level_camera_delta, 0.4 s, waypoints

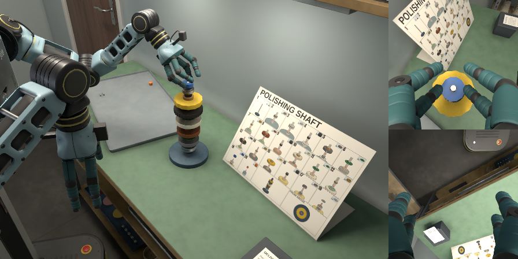R -208 459 451, 0 100 0, -20 0 98, 112, tips 19 -66 131, 19 66 131, -19 66 131, -19 -66 131. L -12 486 912, 62 70 -35, -49 0 -87, 27, tips 19 22 131, 19 -21 131, -19 -22 131, -19 22 131. Base. Camera 812, 0 60 80, 100 0 0

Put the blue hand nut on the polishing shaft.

R500500500500500500500 L500502500500500500521t500511500i500489500m500506495r500493495 B500500500
